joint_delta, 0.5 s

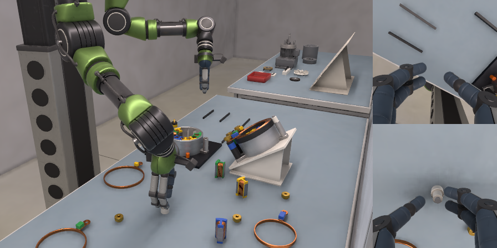R joints 36 3 68 33 -94 54, 386 -365 841, 0 0 -100, -7 -100 0, 28, tips 0 -23 145, 12 22 147, -12 22 146. L joints 22 -14 105 40 -96 83, 362 258 951, 0 0 -100, 22 -98 0, 26, tips 0 22 146, 12 -21 147, -12 -21 147. Torso joints 841. Base. Camera 623 -1099 1365, -22 90 -38, 97 24 0

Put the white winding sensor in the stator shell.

R499505480499515493495t500504500i500495500m500496500 L500500500500500500499t500500500i500500500m500500501 B500500500
